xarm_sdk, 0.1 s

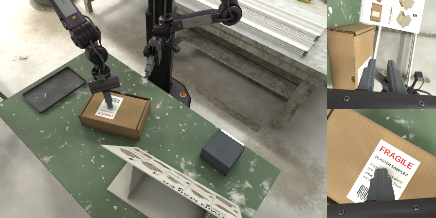R 590 -59 911, 36 23 -90, 53 -85 0, 0. L 436 61 978, 98 -6 -21, 21 -1 98, 18. Base. Camera 1128 254 1690, -59 -10 -80, -21 98 3
right.set_servo_cartesian([589.9, -58.7, 911.2, 179.9, -25.2, 32.3])
right.set_gripper_position(0)
left.set_servo_cartesian([436.0, 61.0, 977.6, 102.2, 0.0, 86.6])
left.set_gripper_position(140)
base.move(0.0, 0.0, 0.0)

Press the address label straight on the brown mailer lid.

right.set_servo_cartesian([585.9, -59.0, 908.5, 180.2, -25.0, 32.3])
right.set_gripper_position(3)
left.set_servo_cartesian([435.3, 62.2, 977.9, 102.0, -0.1, 86.7])
base.move(0.0, -0.1, 0.0)
